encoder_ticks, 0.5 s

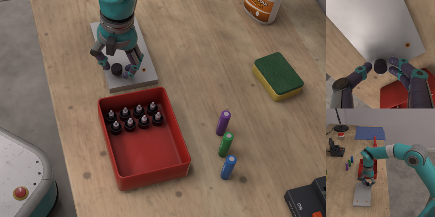R joints 76 37 80 -20 73 -20, 171 -440 39, 0 0 -100, 24 -97 0, 27, tips 0 -21 122, 10 20 123, -10 20 123. Torso joints 530. Camera -379 -769 832, 53 21 -82, 47 -88 8
2910,2472,2961,1815,2884,1821,27,0,-21,122,10,20,123,-10,20,123,530

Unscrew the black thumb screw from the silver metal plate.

2910,2474,2957,1812,2889,2555,27,0,-21,122,10,20,123,-10,19,123,530
